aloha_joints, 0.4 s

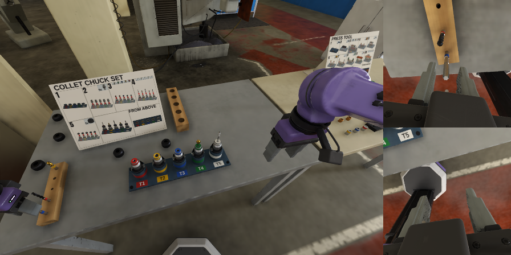R joints 154 68 50 131 -24 -113 82, 356 -248 1104, 1 0 -100, 19 -98 0, 59. L joints 120 132 73 134 -50 -136 54, 245 492 966, 0 1 -100, 0 -100 -1, 36. Torso joints 759. Base. Head 0 49. Camera 128 0 1473, 66 0 -75, 0 -100 0
[2.087, 2.311, 1.267, 2.339, -0.867, -2.381, 0.950, 0.38, 2.686, 1.192, 0.870, 2.284, -0.422, -1.978, 1.423, 0.63, 0.759, 0.000, 0.000, 0.000, -0.001, 0.849]

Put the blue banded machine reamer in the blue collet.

[2.114, 2.316, 1.211, 2.330, -0.927, -2.353, 0.925, 0.30, 2.685, 1.192, 0.870, 2.284, -0.423, -1.977, 1.423, 0.63, 0.759, 0.000, 0.000, 0.000, -0.002, 0.849]
